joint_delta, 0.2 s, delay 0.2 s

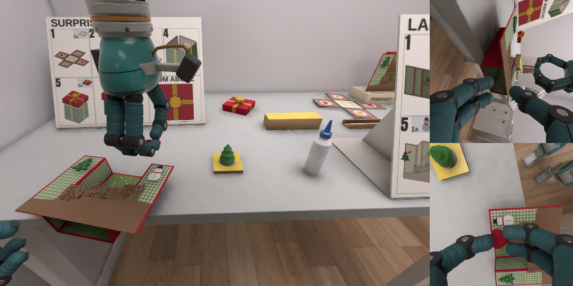R joints 118 33 -119 95 116 -50 -77, 439 -40 97, -1 1 -100, -83 56 1, 11, tips 0 -17 130, 12 9 130, -12 12 131. L joints 1 26 0 109 93 -64 109, 382 140 48, 36 -90 -26, 10 -25 96, 20, tips 0 19 146, 12 -18 146, -12 -18 147. Torso joints 483. Base. Head -24 34. Camera 189 -36 257, 76 -34 -56, -41 -91 0

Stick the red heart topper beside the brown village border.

R515409508508493531598489t500502499i500499499m500497499 L500500500499500500500500t500500500i500500500m500500500 B500500500
